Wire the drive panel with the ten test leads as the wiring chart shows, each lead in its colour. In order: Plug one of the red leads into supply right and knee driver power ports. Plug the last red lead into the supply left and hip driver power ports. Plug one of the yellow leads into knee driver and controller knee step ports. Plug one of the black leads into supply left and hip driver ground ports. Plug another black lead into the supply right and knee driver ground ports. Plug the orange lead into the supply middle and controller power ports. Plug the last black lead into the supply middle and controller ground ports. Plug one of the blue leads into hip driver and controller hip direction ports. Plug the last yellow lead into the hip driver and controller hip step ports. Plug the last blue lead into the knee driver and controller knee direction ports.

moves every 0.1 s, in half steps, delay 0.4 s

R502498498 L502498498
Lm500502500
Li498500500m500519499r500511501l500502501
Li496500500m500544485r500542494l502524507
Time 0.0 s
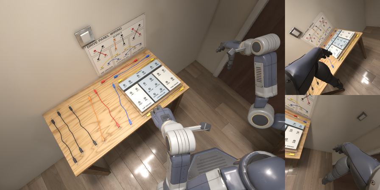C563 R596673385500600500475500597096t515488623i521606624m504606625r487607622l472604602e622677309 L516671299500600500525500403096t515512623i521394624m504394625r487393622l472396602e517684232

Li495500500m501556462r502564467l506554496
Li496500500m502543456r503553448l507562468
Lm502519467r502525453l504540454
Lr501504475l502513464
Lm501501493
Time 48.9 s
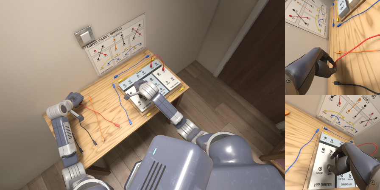C563 R483720359502600497466503594010t515529625i515565626m506543574r490540566l479539560e548713304 L394729349475596513459502409000t515462624i516440626m506455563r490458556l478458551e414708251

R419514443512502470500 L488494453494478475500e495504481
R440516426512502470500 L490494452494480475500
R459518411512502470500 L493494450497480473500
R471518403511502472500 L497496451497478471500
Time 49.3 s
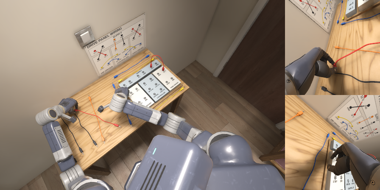C563 R461723351526596506468502595010t515529625i515565626m506543574r490540566l479539560e528703309 L390728338493600504475502403000t515463625i516441625m506455563r490457557l478458551e413708248

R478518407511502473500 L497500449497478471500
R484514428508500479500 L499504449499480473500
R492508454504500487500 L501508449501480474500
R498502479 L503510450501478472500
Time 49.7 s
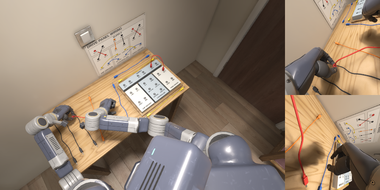C563 R448727336548587514470501595010t515529625i515565626m506543574r490540566l479539560e509693302 L388727328513599501491502400000t515463625i516441625m506455563r490457557l478458551e414710243

R501500494 L505510450503478472500
L507508450505480474500
L508508453502482476500
L508506465502486480500
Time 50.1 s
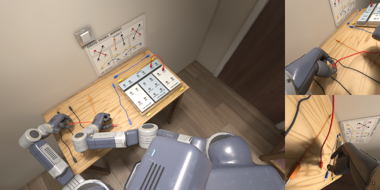C563 R444729321561577519471500596010t515529625i515565626m506543574r490540566l479539560e499689290 L388728318531595503506502400000t515463625i516441625m506455563r490457557l478458551e418714238

L506504477502490488500
L504500489501496494500
hold
hold
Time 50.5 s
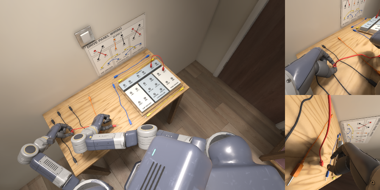C563 R444730320562576519471500596010t515529625i515565626m506543574r490540566l479539560e498689290 L390730308549586512523501403000t515463625i516441625m506455563r490457557l478458551e426718233

hold
hold
hold
R506500499
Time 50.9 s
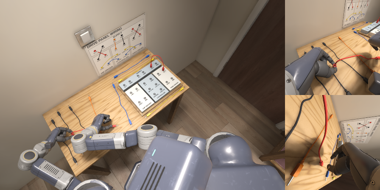C563 R444730320562576519471500596010t515529625i515565626m506543574r490540566l479539560e498689290 L391731304555582517528500404000t515463625i516441625m506455563r490457557l478458551e428719232

hold
hold
hold
hold
hold
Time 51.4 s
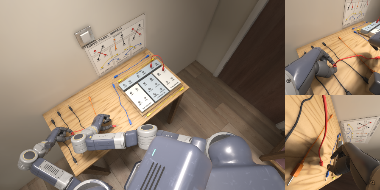C563 R444730319562576519471500596010t515529625i515565626m506543574r490540566l479539560e499689290 L391731304555582516528500404000t515463625i516441625m506455563r490457557l478458551e428719232

hold
hold
Lt500491497
hold
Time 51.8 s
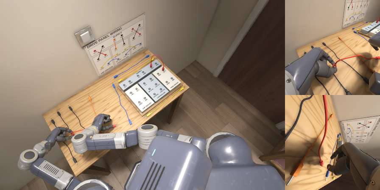C563 R444730320562576519471500596010t515529625i515565626m506543574r490540566l479539560e499689290 L391731304555582516528500404000t515463625i516441625m506455563r490457557l478458551e428719232

R502498498
hold
hold
hold
hold
